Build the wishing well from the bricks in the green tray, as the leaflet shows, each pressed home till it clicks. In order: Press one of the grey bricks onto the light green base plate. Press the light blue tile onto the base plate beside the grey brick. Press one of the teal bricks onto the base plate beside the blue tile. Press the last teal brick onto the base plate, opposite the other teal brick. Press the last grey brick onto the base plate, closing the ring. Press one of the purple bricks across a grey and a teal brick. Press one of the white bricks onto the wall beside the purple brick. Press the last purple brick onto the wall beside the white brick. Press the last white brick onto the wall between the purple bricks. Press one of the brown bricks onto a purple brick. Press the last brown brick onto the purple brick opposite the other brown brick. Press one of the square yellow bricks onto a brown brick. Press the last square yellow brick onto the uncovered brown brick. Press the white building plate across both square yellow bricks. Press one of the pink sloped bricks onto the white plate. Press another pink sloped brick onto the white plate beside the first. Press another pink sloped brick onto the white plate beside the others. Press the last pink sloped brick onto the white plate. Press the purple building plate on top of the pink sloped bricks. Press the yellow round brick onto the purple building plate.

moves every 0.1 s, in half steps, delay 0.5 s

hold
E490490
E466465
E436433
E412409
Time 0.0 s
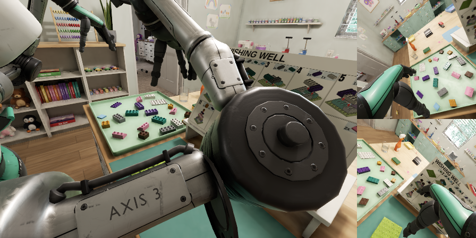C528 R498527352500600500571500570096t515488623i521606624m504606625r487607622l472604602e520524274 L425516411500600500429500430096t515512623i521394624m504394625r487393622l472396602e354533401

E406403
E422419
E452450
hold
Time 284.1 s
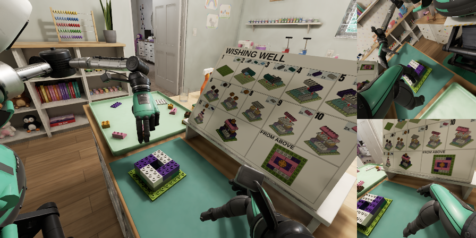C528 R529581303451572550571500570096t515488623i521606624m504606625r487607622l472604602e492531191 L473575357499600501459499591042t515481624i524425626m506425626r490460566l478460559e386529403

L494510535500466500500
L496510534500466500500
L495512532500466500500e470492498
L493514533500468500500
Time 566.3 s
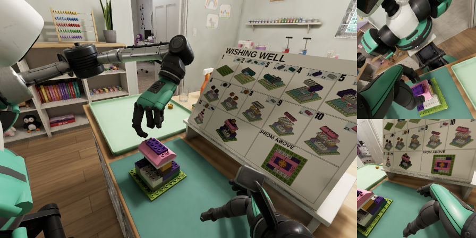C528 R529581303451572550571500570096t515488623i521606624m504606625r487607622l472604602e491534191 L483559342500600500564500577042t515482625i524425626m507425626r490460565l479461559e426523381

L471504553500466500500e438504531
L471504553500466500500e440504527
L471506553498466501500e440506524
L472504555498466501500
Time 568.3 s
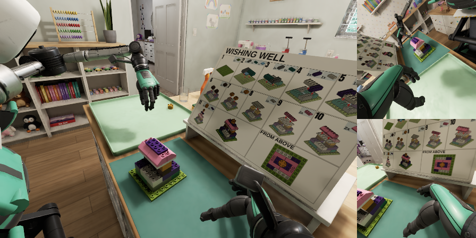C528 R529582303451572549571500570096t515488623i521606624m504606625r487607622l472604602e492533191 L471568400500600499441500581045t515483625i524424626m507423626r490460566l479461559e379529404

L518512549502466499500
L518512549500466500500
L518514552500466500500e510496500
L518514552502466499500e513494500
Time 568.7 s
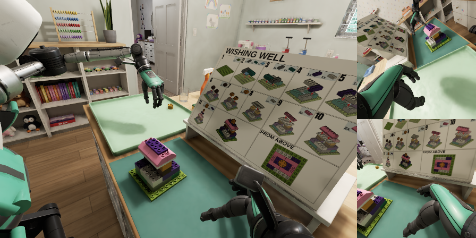C528 R529581303451572549571500570096t515488623i521606624m504606625r487607622l472604602e492533191 L475570411500600499422500563045t515483625i524424626m507423626r490460566l479461559e379529404

L518510552502466499500
L518508549502466499500
L517514550501466502500
L519512551501466502500
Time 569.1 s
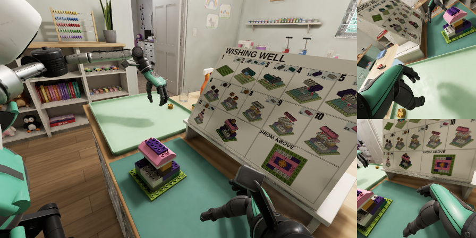C528 R529582303451572550571500570096t515488623i521606624m504606625r487607622l472604602e492533191 L479573422500600499409500542045t515483625i524424626m507423626r490460566l479461559e381529404

L521512550502468499500
L521514552502470499500
L522518554502474499500
L526524553502484499500
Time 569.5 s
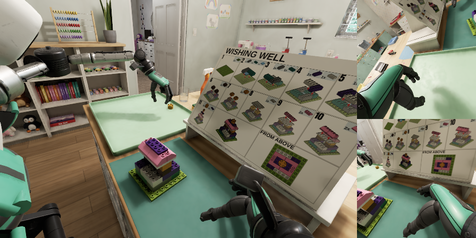C528 R529581303451572550571500570096t515488623i521606624m504606625r487607622l472604602e492533191 L483576433500600499401500517045t515483625i524424626m507423626r490460566l479461559e385529403

L525528549
L521528537
L514524525
L508516514
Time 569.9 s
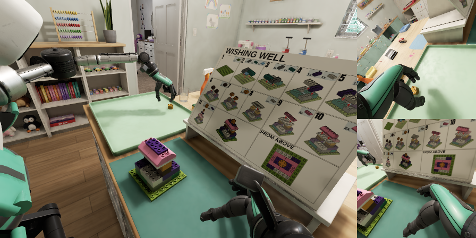C528 R529581303451572549571500570096t515488623i521606624m504606625r487607622l472604602e492533191 L487579444500600499400500495045t515483625i524424626m507423626r490460566l479461559e392531402

L503510508
hold
hold
hold
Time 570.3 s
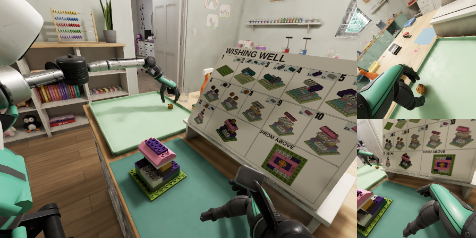C528 R529582303451572549571500570096t515488623i521606624m504606625r487607622l472604602e492533191 L492585453500600499400500492045t515483625i524424626m507423626r490460566l479461559e406536398

hold
hold
L500498500
hold
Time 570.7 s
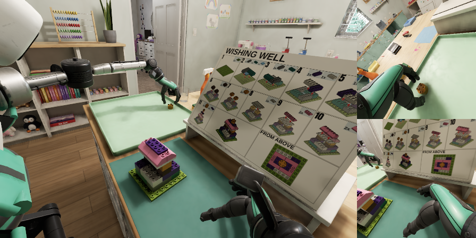C528 R529582303451572549571500570096t515488623i521606624m504606625r487607622l472604602e492533191 L492586454500600499400500493045t515483625i524424626m507423626r490460566l479461559e408537397

hold
L502504499
L502512499
L500516497
L500516497
L502514499
L500512500
hold
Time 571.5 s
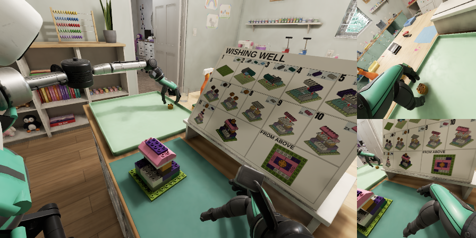C528 R529582303451572550571500570096t515488623i521606624m504606625r487607622l472604602e492533191 L493587453500600500400500493045t515483625i524424626m507423626r490460566l479461559e409538396

hold
hold
Lt500494500i500506500m500506500
L500500500
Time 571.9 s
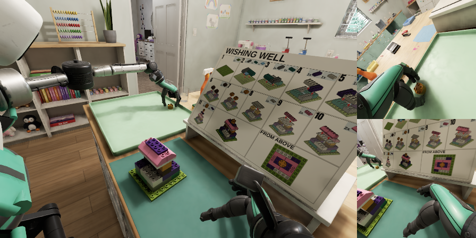C528 R529582303451572549571500570096t515488623i521606624m504606625r487607622l472604602e492533191 L493590453500600500400500493045t515483625i524424626m507423626r490460566l479461559e409539396

Lt500494500i500507500m500506500
Lt500495500i500507500m500506500
Lt500495500i500507500m500506500
Lt500495500i500507500m500506500
Lt500500499i500502499
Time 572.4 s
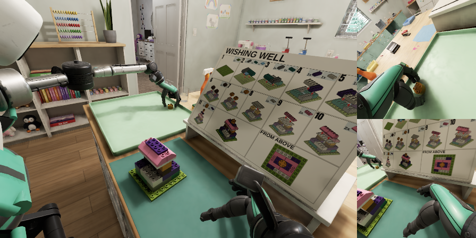C528 R529582303451572549571500570096t515488623i521606624m504606625r487607622l472604602e492533191 L493591453500600500400500492037t515479625i524428626m507428626r490460566l479461559e409539396

Lt500494498i499504498m500503498
Lt501487497i499506498m499504498r500500497l500500498
Lt502482496i499507498m499506497
Lt502484496r500500497l501500497
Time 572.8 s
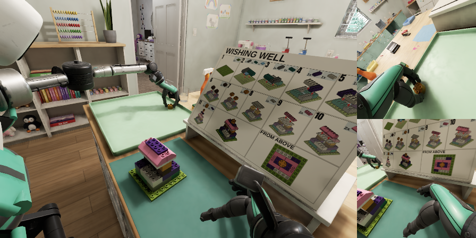C528 R529582303451572549571500570096t515488623i521606624m504606625r487607622l472604602e492533191 L493591453500600500400500493027t515476625i524434626m507433626r490460566l479461559e409539396

Li498508498r500500497
Lr500500497l501499498
Lr500500497l500500498
hold
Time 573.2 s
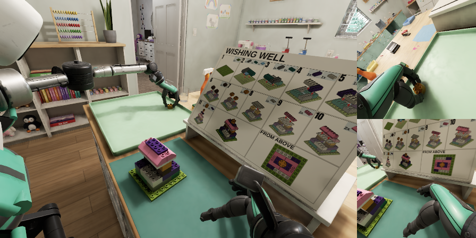C528 R529582303451572549571500570096t515488623i521606624m504606625r487607622l472604602e492533191 L493591453500600500400500493025t515475624i524435625m506434625r490460564l479461558e409539396

Lt501486497r500500497l500500498
hold
hold
Lr499499498l500499498
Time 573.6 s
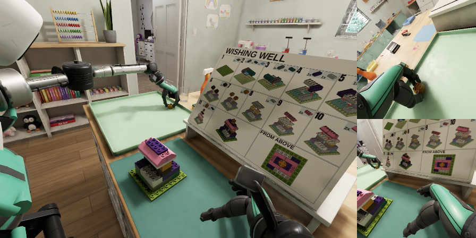C528 R529582303451572549571500570096t515488623i521606624m504606625r487607622l472604602e492533191 L493591453500600500400500493025t515474624i524435626m506434625r490460560l479460555e409539396

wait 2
L500494500
L500490500t500485497r500498499l500499499
L499484498
L499478498
L498474501
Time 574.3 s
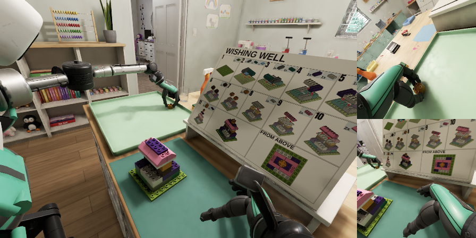C528 R529582303451572549571500570096t515488623i521606624m504606625r487607622l472604602e492533191 L493591453500600500400500493025t515475624i523435626m506435625r490459557l479459552e409539396

L500472500
hold
L499492498
hold
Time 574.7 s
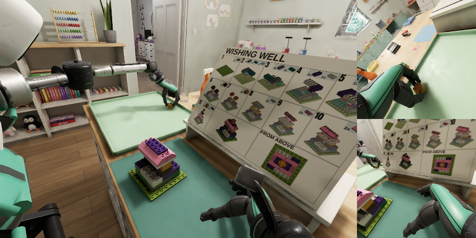C528 R529582303451572549571500570096t515488623i521606624m504606625r487607622l472604602e492533191 L493588453500600500400500493025t514475625i523435626m506434625r490458556l478458551e408538397

hold
L496496495t502482495i499510497m500508497e488488507
L491490489t502478493i499512496m500510496
L480482478t502477492
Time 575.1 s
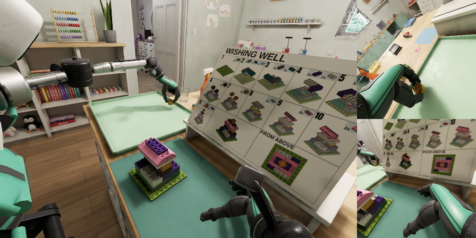C528 R529582303451572550571500570096t515488623i521606624m504606625r487607622l472604602e492533191 L493584453500600500400500493025t514475625i523435626m506434625r490457556l478458551e408536397

L472476464t502476492i498513496m500512496
L465470449500508500500
L462468436500516500500
L466470427498524501500
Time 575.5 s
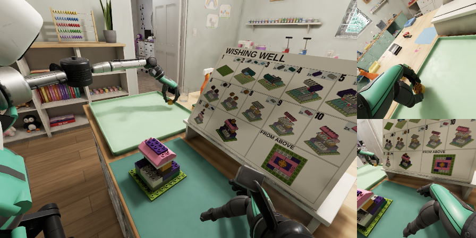C528 R529582303451572549571501570096t515488623i521606624m504606625r487607622l472604602e492533191 L492583452500600500400500492024t514474625i524435626m506434625r490457556l478458551e405534398

L472472425498532501500e452486504
L475474426498536501500e463488501
L476476427498534501500e467492500
L476472427498534501500e472494499
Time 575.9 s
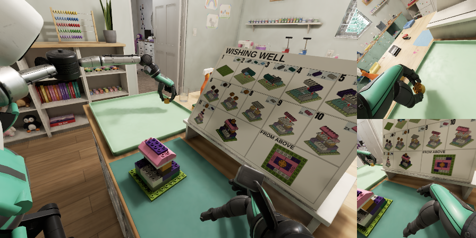C528 R529581303451572550571500570096t515488623i521606624m504606625r487607622l472604602e492533191 L487579445500600500400500495024t514474624i524436625m506434626r490457556l478458551e392530402

L476474427498536501500e476496498
L476474427498536501500e479496499
L476474427498534501500e482496499
L476476427498534501500t503476493e487498500
